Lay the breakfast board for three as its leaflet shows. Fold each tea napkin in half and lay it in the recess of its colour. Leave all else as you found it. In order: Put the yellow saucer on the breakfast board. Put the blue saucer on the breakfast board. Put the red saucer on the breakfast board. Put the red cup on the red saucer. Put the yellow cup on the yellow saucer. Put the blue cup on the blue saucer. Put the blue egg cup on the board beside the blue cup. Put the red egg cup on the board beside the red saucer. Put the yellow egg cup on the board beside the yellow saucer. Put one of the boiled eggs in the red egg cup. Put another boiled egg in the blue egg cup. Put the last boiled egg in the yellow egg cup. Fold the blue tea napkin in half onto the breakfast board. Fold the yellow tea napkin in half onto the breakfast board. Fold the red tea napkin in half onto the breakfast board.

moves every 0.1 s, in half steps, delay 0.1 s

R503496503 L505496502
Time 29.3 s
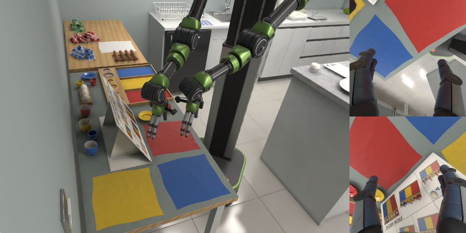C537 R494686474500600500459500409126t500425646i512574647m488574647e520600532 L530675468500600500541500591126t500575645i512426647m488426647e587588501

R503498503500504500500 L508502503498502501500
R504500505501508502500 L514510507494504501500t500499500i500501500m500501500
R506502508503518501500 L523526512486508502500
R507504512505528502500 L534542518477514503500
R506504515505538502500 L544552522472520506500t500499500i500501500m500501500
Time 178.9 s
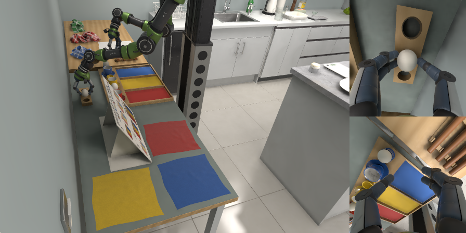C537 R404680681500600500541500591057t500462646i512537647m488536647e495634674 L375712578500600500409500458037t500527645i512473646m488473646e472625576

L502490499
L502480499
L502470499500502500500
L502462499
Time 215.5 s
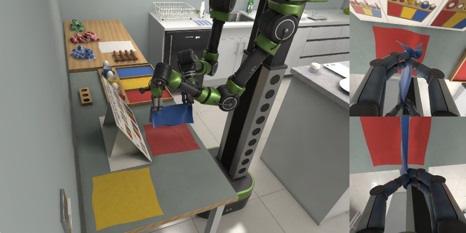C537 R526679522500600500465500594000t500495641i512507644m488507644e559662607 L485678506500600500466500594000t500503641i512494644m488491644e569655508

B499424499
B499423500
B498422500
B498422499
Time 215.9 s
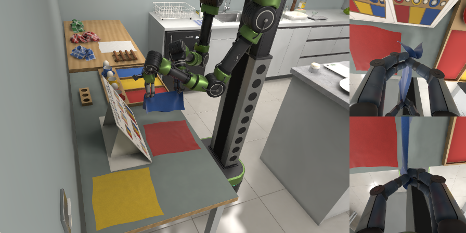C537 R515679552500600500465500594000t500495641i512507644m488507644e549662637 L475678536500600500466500594000t500503641i512494644m488491644e558655538

B498422499
B499423499
B499425499
B499427499
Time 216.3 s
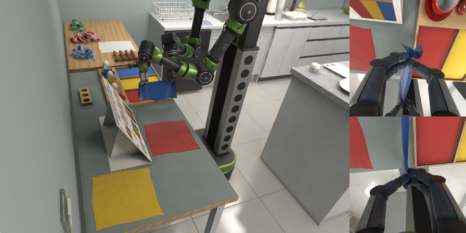C537 R505679583500600500465500594000t500495641i512507644m488507644e538662668 L464678567500600500466500594000t500503641i512494644m488491644e547655569

B499429499
B499431500
B499434500
B499437499
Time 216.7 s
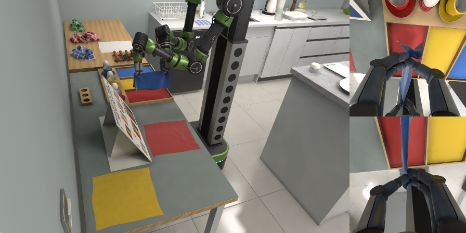C537 R496679607500600500465500594000t500495641i512507644m488507644e531662688 L455678592500600500466500594000t500503641i512494644m488491644e539655589

B499441499
B499445499
B499449500
B499454500
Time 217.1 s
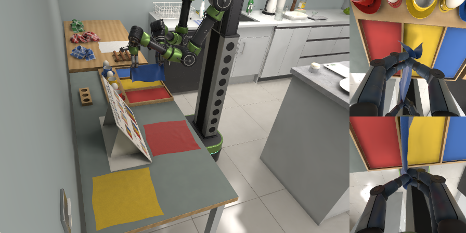C537 R487679633500600500466500594000t500495641i512507644m488507644e521662717 L446678618500600500467500594000t500503641i512494644m488491644e529655618

B499459500
B499464499
B500468499
B500474500
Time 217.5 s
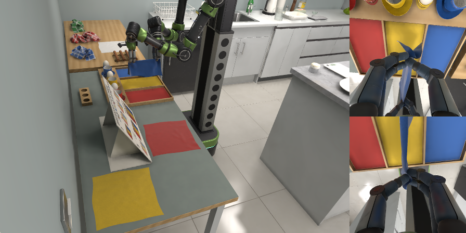C537 R481679649500600500466500594000t500495641i512507644m488507644e516662732 L440678634500600500467500594000t500503641i512494644m488491644e524655632

B500480500
B500485500
B500491500
hold
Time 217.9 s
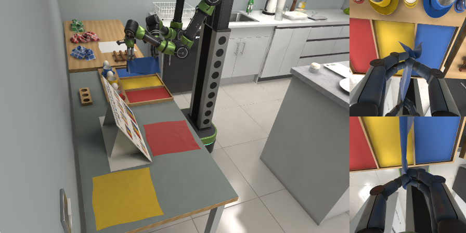C537 R478679656500600500466500594000t500495641i512507644m488507644e514662737 L437678641500600500467500594000t500503641i512494644m488491644e522655638

hold
hold
hold
hold
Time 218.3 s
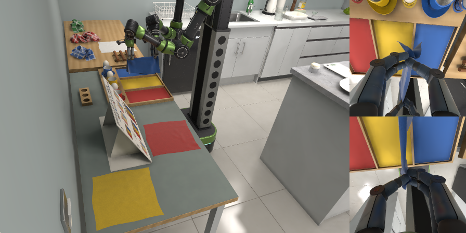C537 R479679656500600500466500594000t500495641i512507644m488507644e514662738 L437678641500600500467500594000t500503641i512494644m488491644e522655639

hold
hold
hold
hold
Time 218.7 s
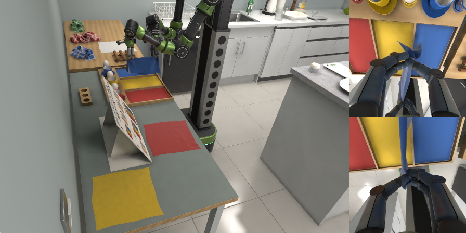C537 R478679657500600500466500594000t500495641i512507644m488507644e514662738 L437678642500600500467500594000t500503641i512494644m488491644e522655639

hold
hold
hold
hold
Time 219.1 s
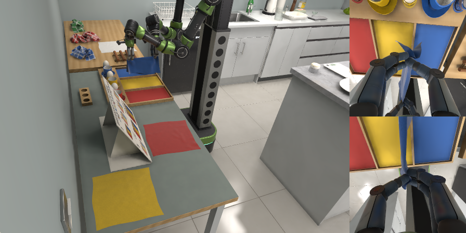C537 R478679656500600500466500594000t500495641i512507644m488507644e514662738 L437678641500600500467500594000t500503641i512494644m488491644e522655639

hold
hold
hold
hold
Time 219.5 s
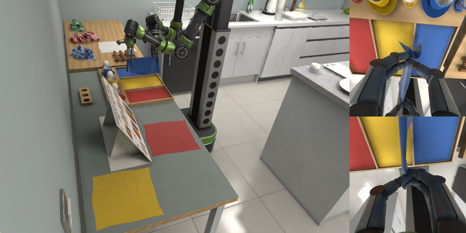C537 R478679656500600500466500594000t500495641i512507644m488507644e514662738 L437678641500600500467500594000t500503641i512494644m488491644e522655639

hold
hold
hold
hold
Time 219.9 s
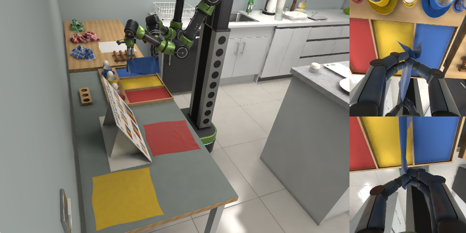C537 R478679656500600500466500594000t500495641i512507644m488507644e514662738 L437678641500600500467500594000t500503641i512494644m488491644e522655639

hold
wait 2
R500502496 L502500495
R501504487 L501504487
R500508474 L500508474
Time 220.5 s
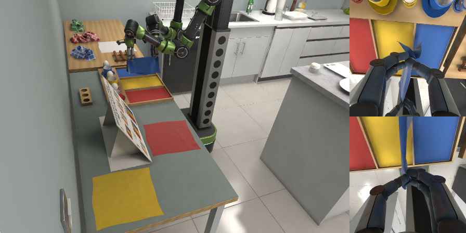C537 R478679656500600500466500594000t500495641i512507644m488507644e513662737 L437678641500600500467500594000t500503641i512494644m488491644e522655638

R499512463500498500500 L499510463500498500500
R497516453 L500512454
R495522452 L498516451
R495528463497498499500 L497524458497498499500
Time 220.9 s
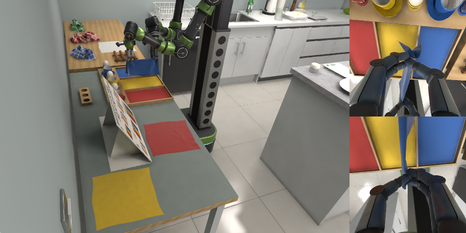C537 R478681650501600501465500594000t500495641i512507644m488507644e511661733 L437680635500600500466500594000t500503641i512494644m488491644e522655636

R494534481495498498500 L494532472496498500500
R491534504493498499500 L490538498493498499500
R487532525490500498500 L489536520490498498500
R485526541490500498500 L486528539490500498500
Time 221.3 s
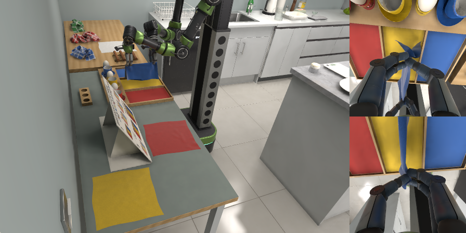C537 R477686646501600499464502593000t500495641i512507644m488507644e511661733 L436684630501600499465502594000t500503641i512494644m488491644e522655636

R483520551490500498500 L484520548492500497500
R484516555493500499500 L482516554493500499500
R484514555493500499500 L481514556493500499500
R484516553493500499500 L481516556493500499500
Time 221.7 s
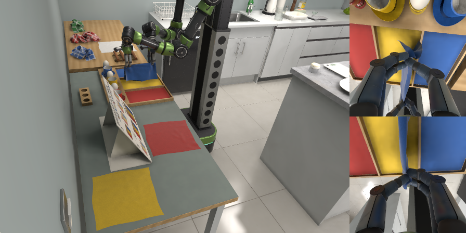C537 R473690654503600493464507593000t500495641i512507644m488507644e515662741 L433689638503600493465507593000t500503641i512494644m488491644e520654639

R483520551492500497500 L482518554493500499500
R482524549492500497500 L483522551492500497500
R484530548492500497500 L485528550492500497500
R483532547492500497500 L486532548492500497500
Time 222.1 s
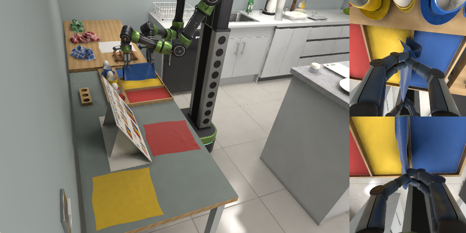C537 R470693662505599489464512593000t500495641i512507644m488507644e519663747 L430693647505599489465512593000t500503641i512494644m488491644e517653643

R484536544492500497500 L486534543493500499500
R485536541492500497500 L486534539491500499500
R485538541492500497500 L485536537491500499500
R487536540493500499500 L486534539492500497500
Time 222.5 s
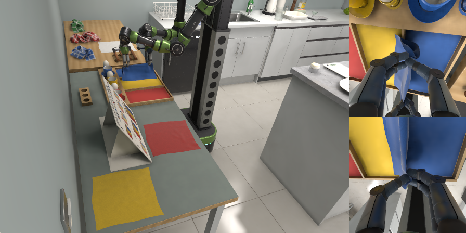C537 R467699670507598484465517592000t500495641i512507644m488507644e523663750 L427698654506599484465517592000t500503641i512494644m488491644e515652646

R487534540493500499500 L486534539492500497500
R488532538495500498500 L488532538
R489528535495500498500 L489530535495500498500
R493520525 L493520525496500500500
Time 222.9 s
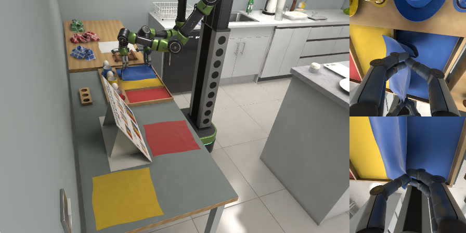C537 R465705676508598480465522591000t500495641i512507644m488507644e526663752 L424704660508598480466522591000t500503641i512494644m488491644e512651649

L497510514
hold
hold
hold
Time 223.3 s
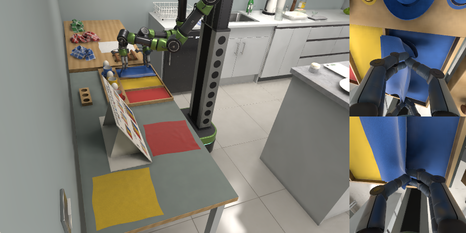C537 R464707678508597479465523591000t500495641i512507644m488507644e526663752 L424706662508597478466523591000t500503641i512494644m488491644e511650650

hold
hold
R500500504 L500500504
R497504508497500499500 L497504508
R493510514 L494508516497500499500
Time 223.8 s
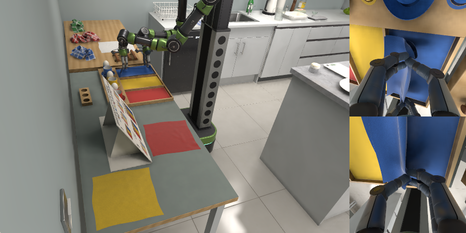C537 R464707679508597479465523591000t500495641i512507644m488507644e526663752 L424706662508597478466523591000t500503641i512494644m488491644e511650650

R489514520497500499500 L491514524
R487516525497500499500 L487516530497500499500
R487516530497500499500 L487518530497500499500
R488516529497500499500 L486514528497500499500
